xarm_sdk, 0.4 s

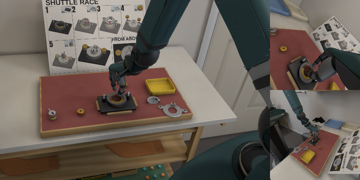R 593 3 92, 0 -2 -100, 100 0 0, 9, tips 15 29 124, 16 64 125, 7 43 74. Base. Camera -46 398 689, 63 -47 -62, -53 -84 9
arm.set_servo_cartesian([593.1, 2.8, 92.4, -179.9, 1.1, 90.2])
arm.set_gripper_position(83)
arm.move_thumb(15.3, 29.2, 124.1)
arm.move_index(15.5, 63.8, 125.3)
arm.move_middle(6.7, 43.4, 73.9)
base.move(0.0, 0.0, 0.0)

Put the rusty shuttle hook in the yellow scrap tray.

arm.set_servo_cartesian([593.4, 2.8, 78.0, -179.9, 1.3, 90.0])
arm.move_thumb(15.2, 29.2, 124.1)
arm.move_index(15.4, 64.1, 125.3)
arm.move_middle(6.7, 43.4, 74.0)
base.move(0.1, 0.0, 0.0)
